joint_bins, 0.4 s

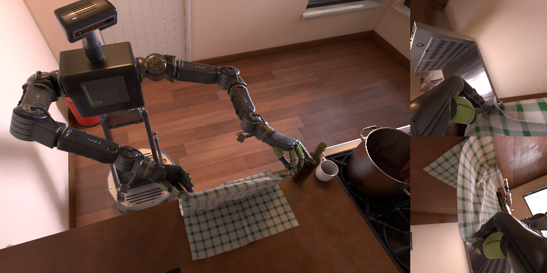R joints 114 -1 -121 75 12 -10 -17, 631 199 1197, 89 44 14, -23 69 -68, 0, tips 14 39 125, 22 50 126, 4 48 126, -13 47 122, -27 48 109. L joints 59 74 -51 86 1 -35 92, 636 574 1193, 79 21 -57, -44 -46 -77, 0, tips 15 -36 125, 22 -51 126, 3 -52 126, -12 -47 122, -27 -90 109. Torso joints 470. Camera 929 140 1946, -55 20 -81, 30 95 3

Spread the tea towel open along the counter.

93 108 120 69 142 154 141 0 129 131 126 128 126 127 128 128 128 128 128 128 128 128 128 135 91 117 79 126 139 96 0 128 128 128 128 128 128 128 128 128 128 128 128 128 128 128 128
